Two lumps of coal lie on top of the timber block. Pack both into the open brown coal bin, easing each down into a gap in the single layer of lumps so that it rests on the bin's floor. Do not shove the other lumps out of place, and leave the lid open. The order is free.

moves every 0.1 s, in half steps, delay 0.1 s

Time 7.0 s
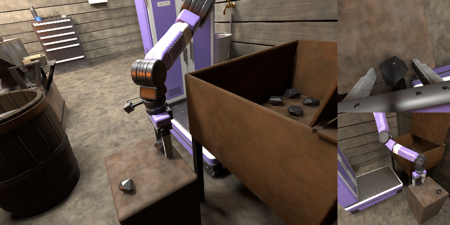C531 R481604362500600500461500592063e524504429

R500498500500500500460
R500498500500500500490
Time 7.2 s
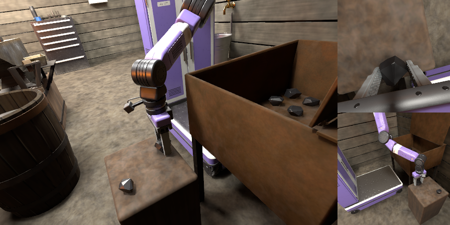C531 R481604362500600500461500592058e524503428

R501498501500500500490
R501486501500500500490
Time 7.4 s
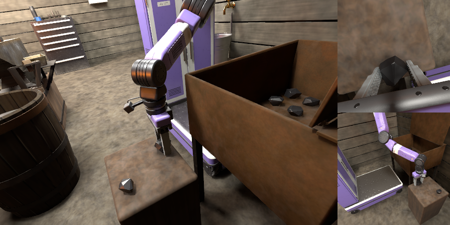C531 R481604362500600500461500592058e524503428

R500470500
R499448499
